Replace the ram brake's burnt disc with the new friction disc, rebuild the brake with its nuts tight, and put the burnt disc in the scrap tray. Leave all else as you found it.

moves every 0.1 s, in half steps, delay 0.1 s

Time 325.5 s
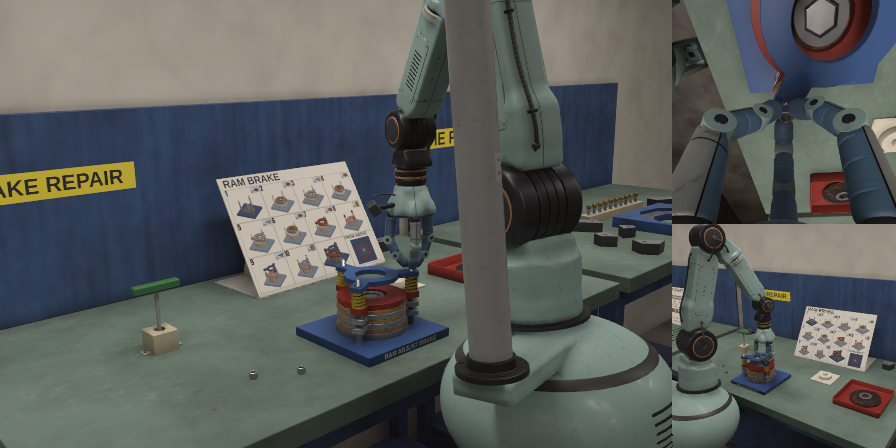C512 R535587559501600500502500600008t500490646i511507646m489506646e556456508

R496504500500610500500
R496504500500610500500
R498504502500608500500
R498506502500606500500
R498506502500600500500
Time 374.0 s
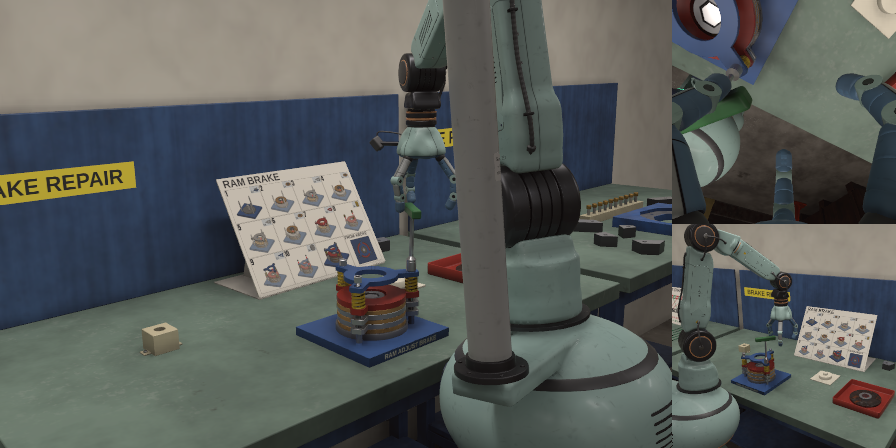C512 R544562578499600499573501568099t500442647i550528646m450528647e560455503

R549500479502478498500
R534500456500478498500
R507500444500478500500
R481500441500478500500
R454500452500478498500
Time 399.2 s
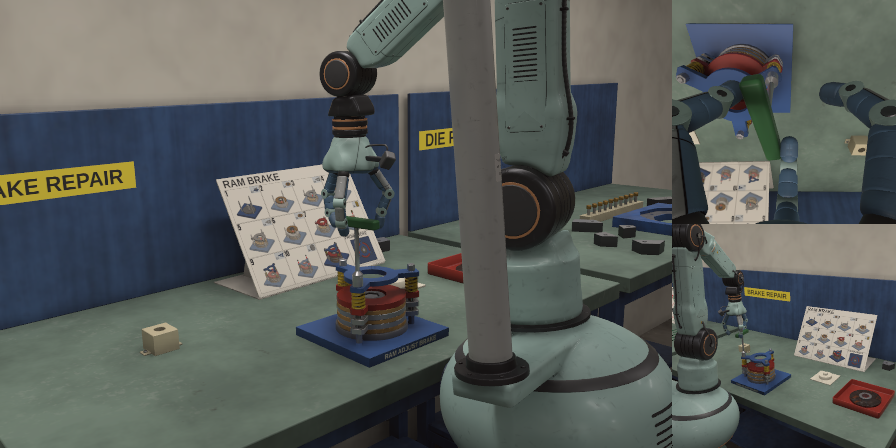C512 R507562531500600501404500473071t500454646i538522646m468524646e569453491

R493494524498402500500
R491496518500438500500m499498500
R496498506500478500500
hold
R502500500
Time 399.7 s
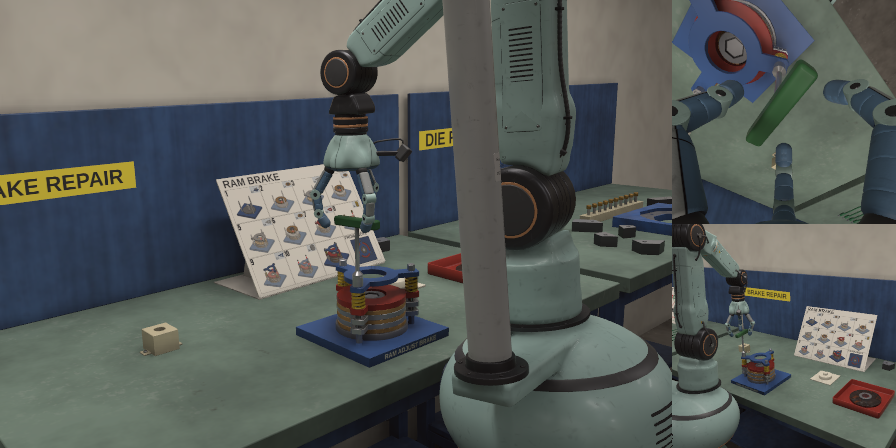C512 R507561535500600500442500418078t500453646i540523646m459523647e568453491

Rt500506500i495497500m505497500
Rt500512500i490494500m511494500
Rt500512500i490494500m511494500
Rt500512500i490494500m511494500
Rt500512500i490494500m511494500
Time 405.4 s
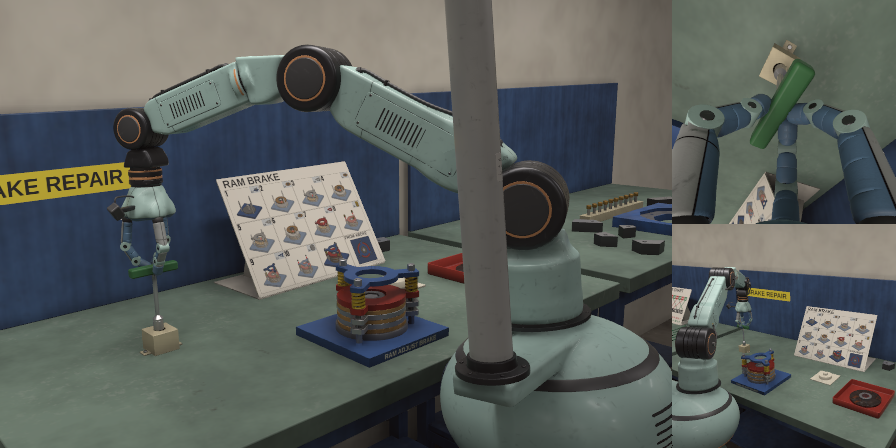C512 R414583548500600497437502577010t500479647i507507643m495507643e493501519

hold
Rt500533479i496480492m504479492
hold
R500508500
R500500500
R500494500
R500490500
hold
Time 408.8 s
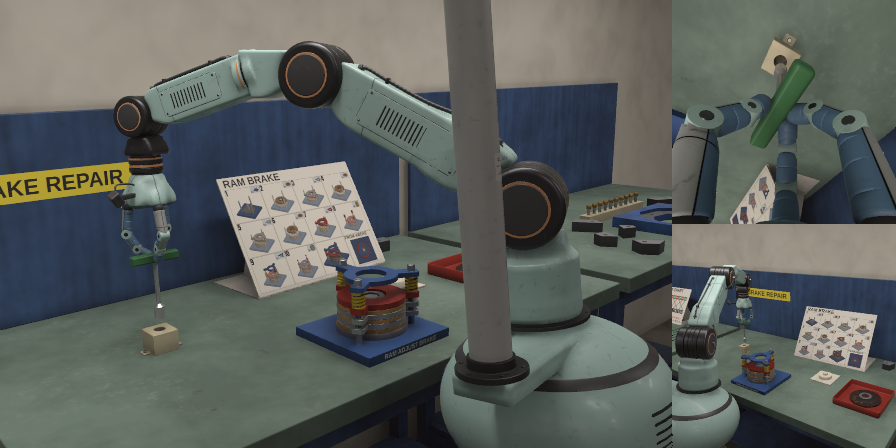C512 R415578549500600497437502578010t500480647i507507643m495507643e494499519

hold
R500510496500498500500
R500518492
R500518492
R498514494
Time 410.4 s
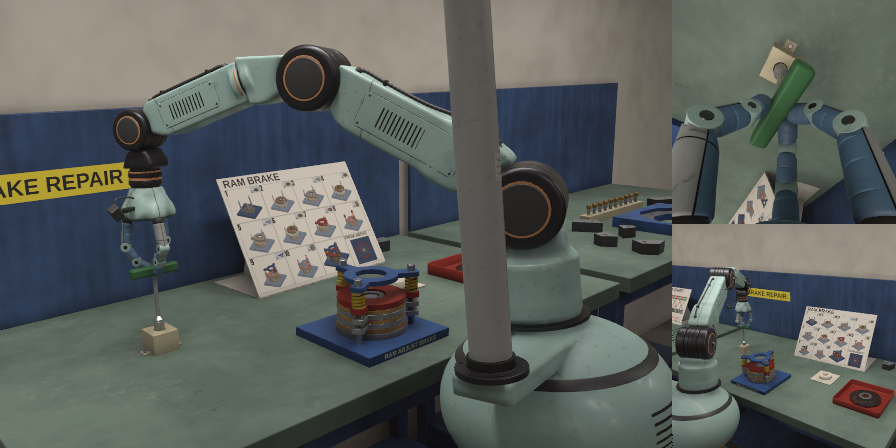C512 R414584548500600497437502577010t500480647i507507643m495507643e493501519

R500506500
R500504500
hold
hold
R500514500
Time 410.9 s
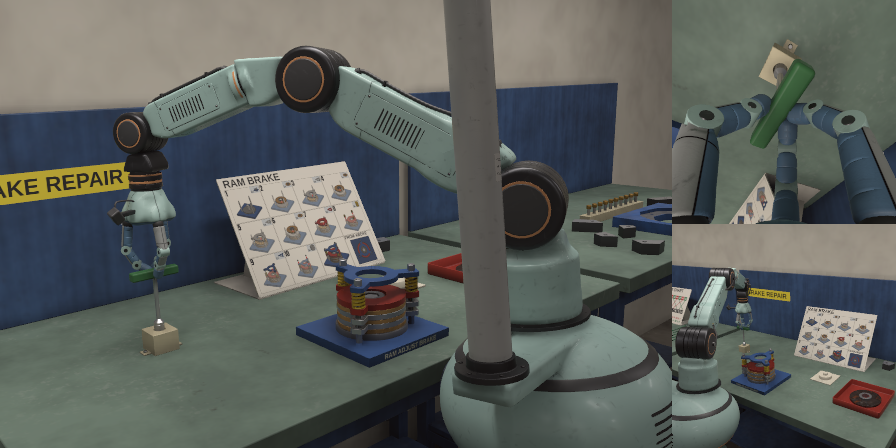C512 R414585548500600497437502577010t500480647i507507643m495507643e493501519

R500526500
R500530500
R500524500
R500514500
hold
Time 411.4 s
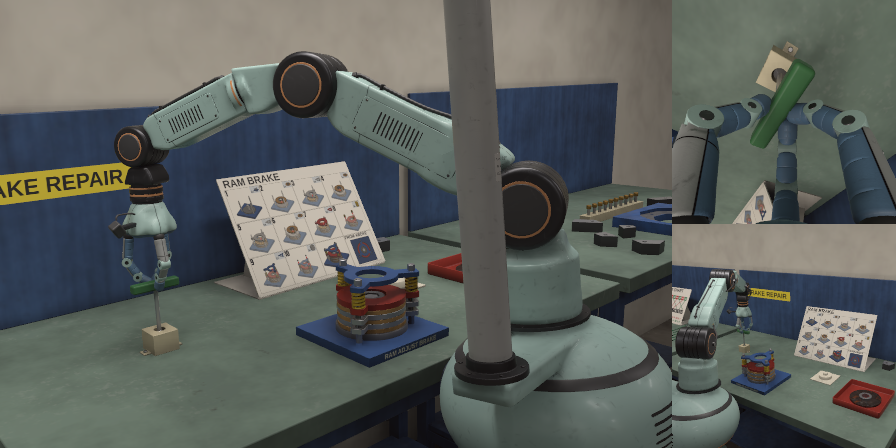C512 R414591548500600497437502577010t500480647i507507643m495507643e492503520

hold
R500500500t500525486i494487494m505486493
Rt500509496i498495498m502495498
Rt500499500i501500500m499500500
Rt500497500i503501500m497501500
Rt500496499i505502500m495502500
Rt500485499i520510502m478510502
Rt500481499i523511503m475511503
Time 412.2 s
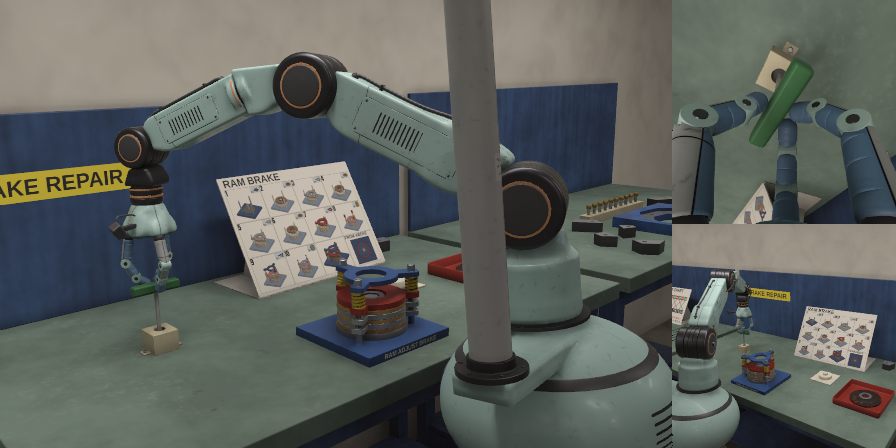C512 R414592548500600497437502577019t500474647i511509644m491509643e492503520

Rt500490500
Ri509504501m490504501
hold
R500498500
R500482500t500501500i501500500
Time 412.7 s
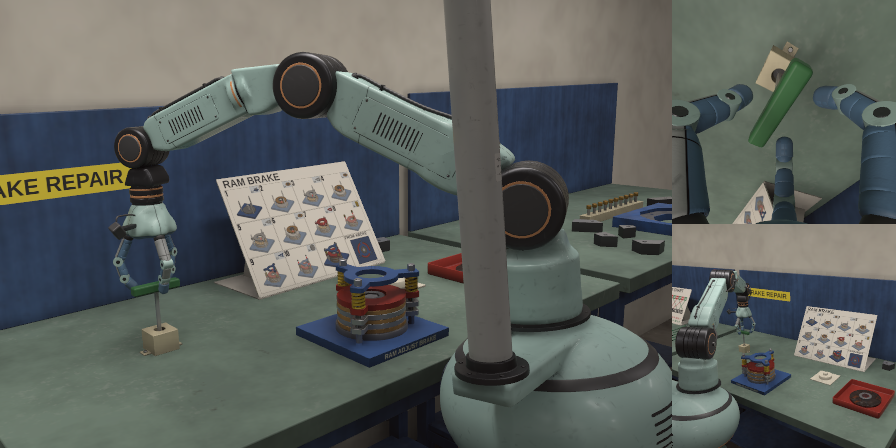C512 R414591548500600497437502577060t500461647i532519647m468519646e492503520

R502464500
R506448498
R516438493
R541440484
R567444477
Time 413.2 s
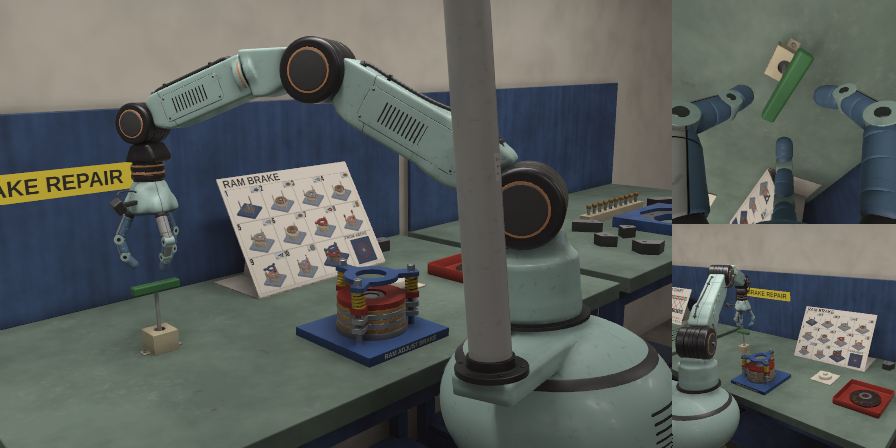C512 R417579547500600498437502577060t500462647i532519647m468519646e495498519

R583448472
R589452469
R587454470
R583456470
R573462474
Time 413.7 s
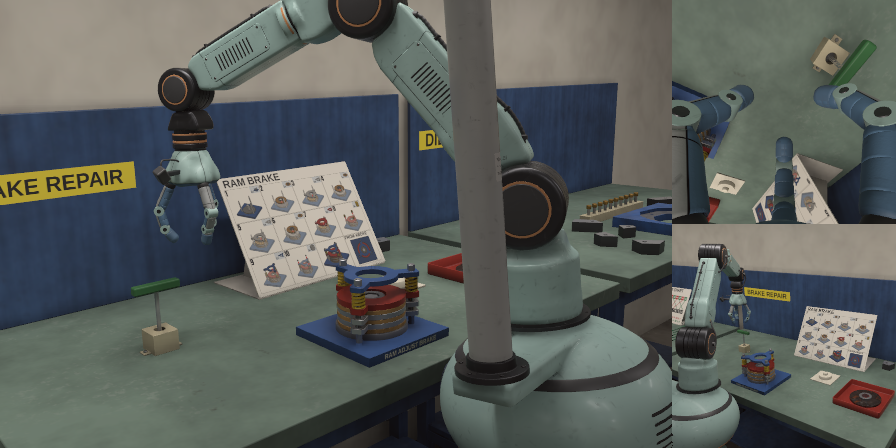C512 R439566538499600498437501577060t500462647i532519647m468519646e514474512

R559470479
R541478486
R526486491
R512494495
hold
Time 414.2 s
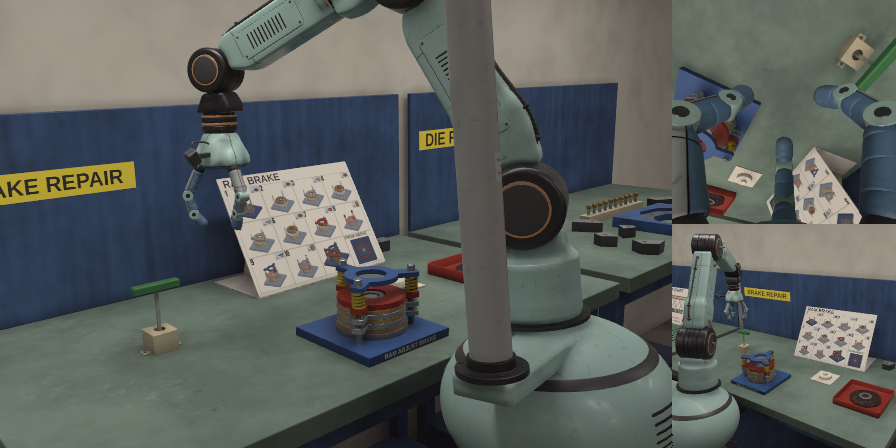C512 R451559534500600498437502577060t500462647i532519647m468519646e528465507

hold
hold
hold
hold
hold
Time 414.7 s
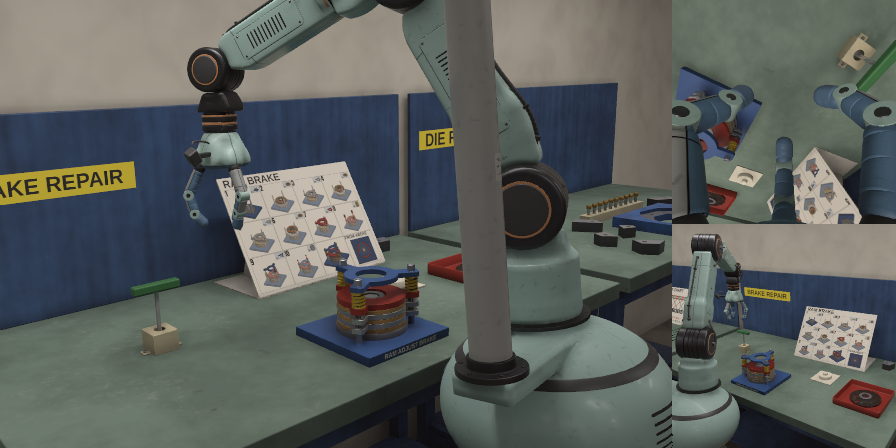C512 R452559534500600497437502577060t500462647i532519647m468519646e528465507

hold
hold
hold
hold
hold
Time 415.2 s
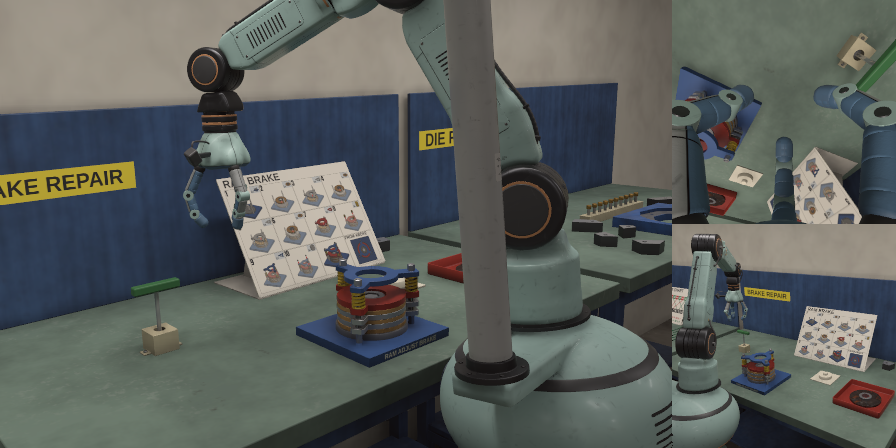C512 R451559534500600497437502577060t500462647i532519647m468519646e528465507

done
